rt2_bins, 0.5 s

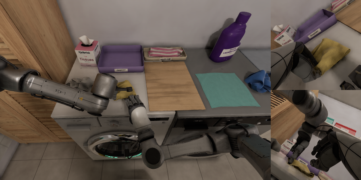R 474 28 65, 87 29 -40, 38 13 92, 12, tips 16 37 134, 25 65 135, 6 65 135, -11 65 131. L 558 109 16, 4 1 -100, -99 -17 -4, 5, tips 16 -35 133, 18 -65 133, 7 -47 71, -11 -44 63. Base. Head 0 49. Camera 132 0 548, 66 0 -75, 0 -100 0

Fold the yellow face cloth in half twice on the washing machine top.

0 128 128 128 128 128 128 226 128 128 128 128 128 128 128 128 128 128 128 128 127 136 146 128 130 123 213 127 135 129 127 121 129 127 128 134 128 129 134 128 128 128 128 128
